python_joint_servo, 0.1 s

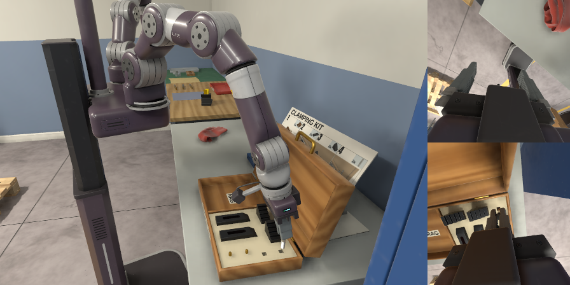R joints 69 46 39 69 32 21 -82, 267 -602 103, 23 -6 -97, -27 -96 0, 8. L joints 51 22 8 132 0 18 -40, 244 411 254, 0 1 -100, 18 -98 -1, 94. Torso joints 883. Base. Camera -110 -999 572, 39 83 -40, 90 -44 -1
right.servo_j([1.201, 0.799, 0.681, 1.197, 0.561, 0.372, -1.438])
right.gripper.move(0.008)
left.servo_j([0.883, 0.383, 0.142, 2.298, 0.000, 0.310, -0.703])
left.gripper.move(0.094)
torso.move(0.883)
base.move(0.000, 0.000, 0.000)

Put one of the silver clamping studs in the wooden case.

right.servo_j([1.200, 0.802, 0.677, 1.196, 0.557, 0.374, -1.432])
right.gripper.move(0.000)
